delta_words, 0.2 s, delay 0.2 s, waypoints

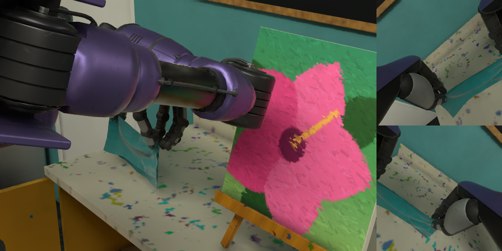R -98 652 1612, 1 100 1, 86 -1 51, 0, tips 26 67 218, 37 90 220, 7 89 218, -22 88 213, -48 92 191. L -234 651 1839, 2 100 1, -86 2 -51, 0, tips 26 -67 218, 37 -90 220, 7 -87 219, -22 -88 213, -48 -92 191. Camera 824, -1 36 93, 100 2 0

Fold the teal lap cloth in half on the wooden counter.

R left 2 down 1 near 1 tipaway 0t501514496i499492498m500499500r500501500l500500500 L left 3 down 1 ccw 1 tipleft 1 open 1t502487496i499509497m500501499r500499500l500500500
